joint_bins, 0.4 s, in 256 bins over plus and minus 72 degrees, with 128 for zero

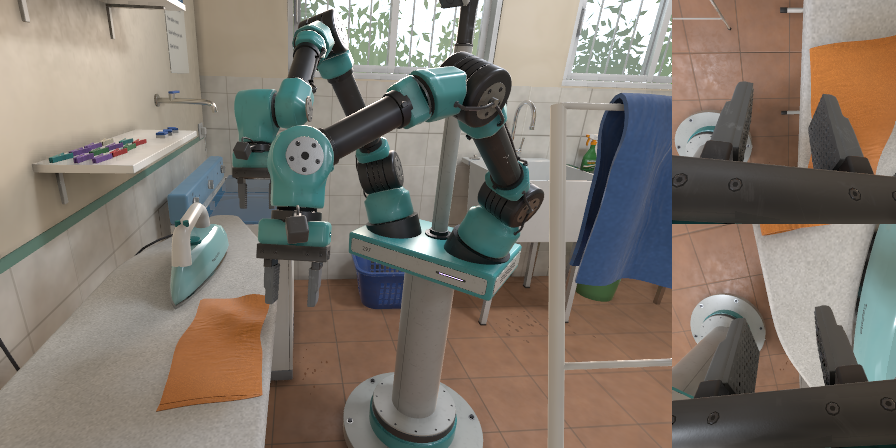R joints -18 28 103 -17 40 -15, 633 -133 1058, 23 21 -95, 68 -73 0, 47. L joints -17 51 71 -42 58 70, 807 130 1021, 28 19 -94, 54 -84 -1, 47. Camera 1158 467 1308, -75 -56 -35, -61 79 3

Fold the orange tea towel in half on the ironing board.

done
